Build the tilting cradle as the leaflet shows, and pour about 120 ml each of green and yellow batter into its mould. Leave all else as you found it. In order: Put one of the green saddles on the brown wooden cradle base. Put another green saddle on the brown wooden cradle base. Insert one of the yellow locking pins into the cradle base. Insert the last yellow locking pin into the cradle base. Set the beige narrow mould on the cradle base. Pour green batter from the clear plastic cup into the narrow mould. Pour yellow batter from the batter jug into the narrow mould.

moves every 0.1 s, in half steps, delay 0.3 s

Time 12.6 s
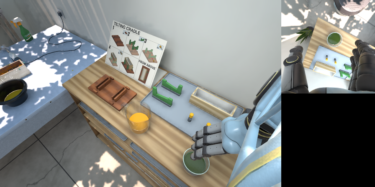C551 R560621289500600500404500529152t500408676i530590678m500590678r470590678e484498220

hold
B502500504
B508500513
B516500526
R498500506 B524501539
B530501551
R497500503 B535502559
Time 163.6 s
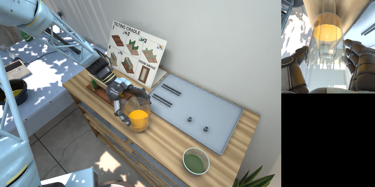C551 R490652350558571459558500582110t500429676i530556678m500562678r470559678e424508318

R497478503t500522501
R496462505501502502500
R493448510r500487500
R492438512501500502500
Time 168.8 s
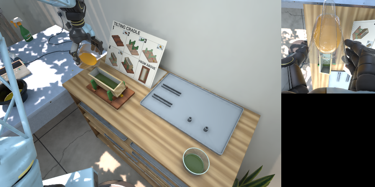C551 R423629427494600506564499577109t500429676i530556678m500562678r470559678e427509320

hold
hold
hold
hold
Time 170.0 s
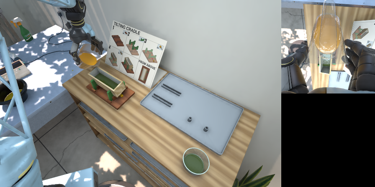C551 R423629427494600506564499577109t500429676i530556678m500562678r470559678e427509320

hold
hold
hold
hold
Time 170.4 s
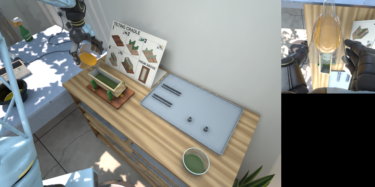C551 R423629427494600506564499577109t500429676i530556678m500562678r470559678e427509320

hold
hold
hold
hold
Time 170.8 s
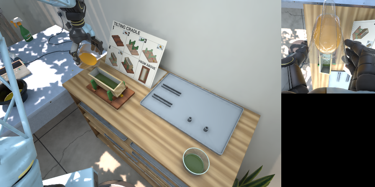C551 R423629427494600506564499577109t500429676i530556678m500562678r470559678e427509320

R501500498503500505500
R499502496505500505500
R502502494507500506500
R504504495506500508500
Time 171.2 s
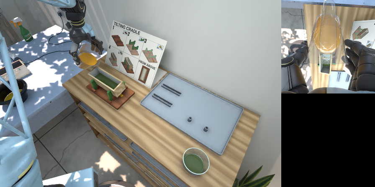C551 R423630427494600506564500577109t500429676i530556678m500562678r470559678e427509319

R505504497506500508500
R505504497506502508500
R503500497506500508500
R503498497506500508500
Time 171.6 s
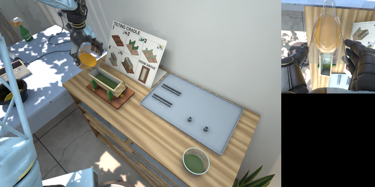C551 R424631427489599510564499577109t500429676i530556678m500562678r470559678e429508318

R503500497506500508500
R503500497
R503498497503500505500
R501498498505500505500
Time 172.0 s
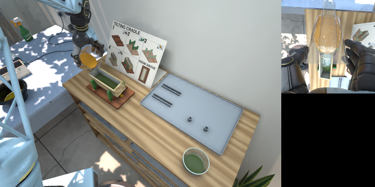C551 R424632426485598514564499577109t500429676i530556678m500562678r470559678e432507316

hold
R502498499503500505500
R502498499
R502498499503500503500
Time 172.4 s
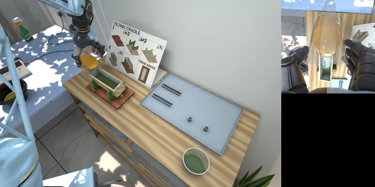C551 R424633426482597516564499577109t500429676i530556678m500562678r470559678e433506315

R501496498503500503500
hold
R502498499501500502500
hold
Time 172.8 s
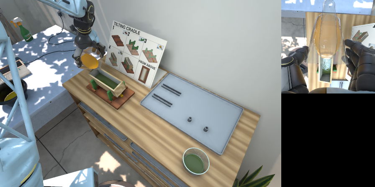C551 R425633426480596517564499577109t500429676i530556678m500562678r470559678e434506315

R501498498503500503500
hold
R503496497501500504500
hold
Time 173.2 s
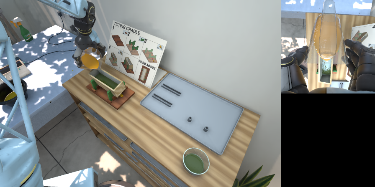C551 R425633426479596518564499577109t500429676i530556678m500562678r470559678e435506314

R502496501501500502500
hold
hold
R501498498
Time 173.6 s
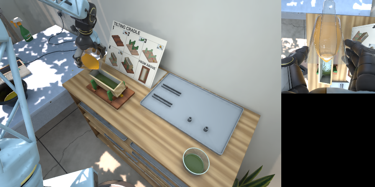C551 R425633425478596519564500577109t500429676i530556678m500562678r470559678e436506314

hold
hold
hold
hold
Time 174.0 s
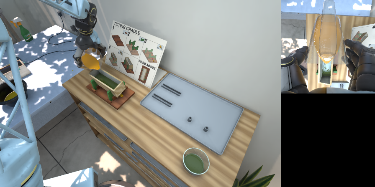C551 R425633425477596519564500577109t500429676i530556678m500562678r470559678e436506314

hold
hold
hold
hold
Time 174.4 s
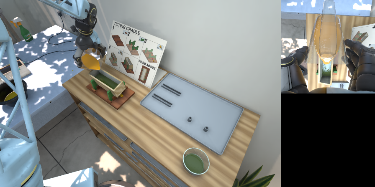C551 R425633425477596519564500577109t500429676i530556678m500562678r470559678e436506314

hold
hold
hold
hold
